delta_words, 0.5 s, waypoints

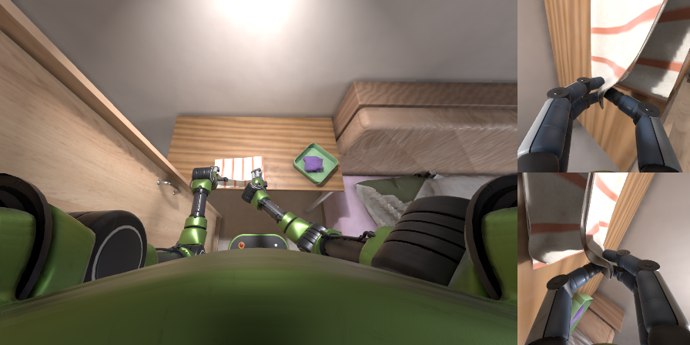R -1 931 413, -1 46 89, -46 -79 40, 0, tips 0 -6 141, 12 7 144, -12 6 144. L -235 925 411, 0 71 71, 0 71 -71, 0, tips 0 5 141, 12 -7 144, -12 -7 144. Base. Head 0 66. Camera 1789, 0 91 41, 100 0 0

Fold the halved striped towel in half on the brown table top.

R left 3 down 6 near 2 tipaway 11 ccw 11 tipright 14t500515492i500488494m500487494 L right 1 down 1 tipaway 0t500485492i500513494m500513494 B500500500 E500500
